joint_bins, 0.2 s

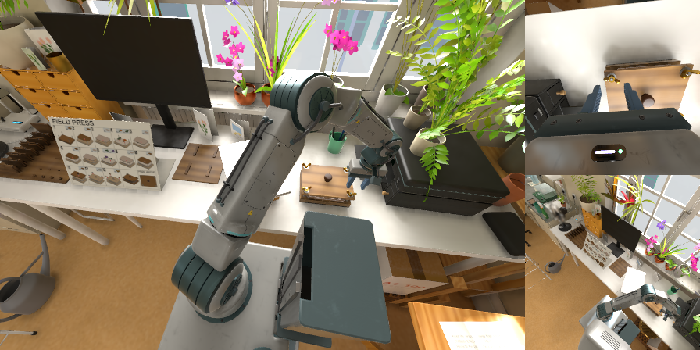R joints 114 47 -30 89 28 51 -67, -336 -411 142, 0 0 -100, 100 5 0, 42. Torso joints 505. Base. Head -80 53. Camera -64 76 774, 10 -60 -80, -99 -17 0

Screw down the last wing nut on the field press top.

132 128 134 128 123 126 90 79 127 128 128 128 128 128
